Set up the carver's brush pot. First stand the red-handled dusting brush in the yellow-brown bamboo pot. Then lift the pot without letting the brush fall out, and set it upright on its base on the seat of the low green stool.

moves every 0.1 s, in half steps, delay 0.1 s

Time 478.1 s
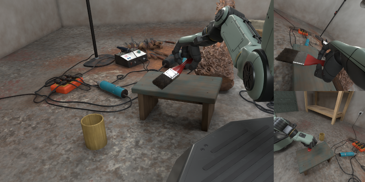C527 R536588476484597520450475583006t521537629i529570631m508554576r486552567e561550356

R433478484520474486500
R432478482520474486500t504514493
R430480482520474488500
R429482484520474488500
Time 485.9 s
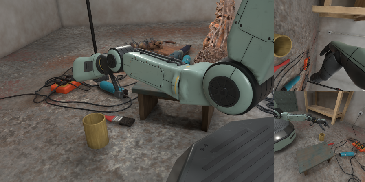C527 R450587461494555584401486502058t519504649i519609651m508552590r487548579e542549352

R498502514488522521500i500498499
R498500514488520521500t500503500i501500500
R501502512488520519500t500510500i500492501m500500497r500500498
R501502512488520519500t500499500i500499500m500500499r500500501
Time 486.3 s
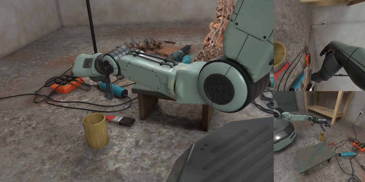C527 R450588464498562578406472519052t520508649i520607650m508552589r487548579e540549354

R501502512488520521500t500497500r500500501
R500502514488520521500m500500501
R500504514488520519500
R500504514488522521500
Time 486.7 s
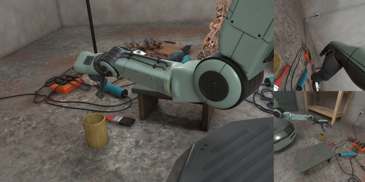C527 R450589467499569572415461536055t520505649i519607650m508552589r487548580e538548356

R500504514485524522500
R500506514485524522500
R502508516485524522500
R502508516485524522500
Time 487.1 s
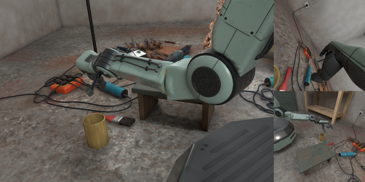C527 R451591470499577564431453555055t520505649i519607650m508552589r487548580e535546358

R500506516485524522500
R502510514485524522500
R502508514485524522500
R502510514485524522500
